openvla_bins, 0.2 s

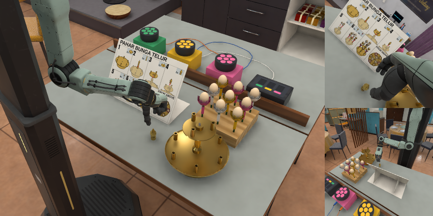R -40 36 1362, 0 75 66, 46 -58 67, 56, tips 20 18 149, 31 94 150, 8 93 150, -13 48 79. Base. Camera 1060, 0 -75 -66

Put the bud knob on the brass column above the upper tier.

128 149 146 128 120 121 125 128 128 128 128 128 128 128 128 128 128 128 128 128 128 128
